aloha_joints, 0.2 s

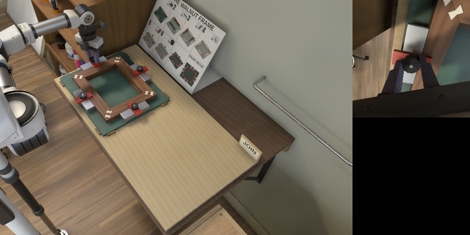R joints -93 94 91 90 86 88 155, 617 411 74, 0 1 -100, 47 -88 0, 29. Torso joints 687. Base. Camera 260 -658 1028, 39 49 -78, 82 -58 5
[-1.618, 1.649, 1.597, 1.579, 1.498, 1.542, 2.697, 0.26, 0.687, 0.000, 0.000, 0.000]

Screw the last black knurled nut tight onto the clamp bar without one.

[-1.618, 1.648, 1.597, 1.579, 1.498, 1.542, 2.702, 0.40, 0.687, 0.000, 0.000, 0.000]
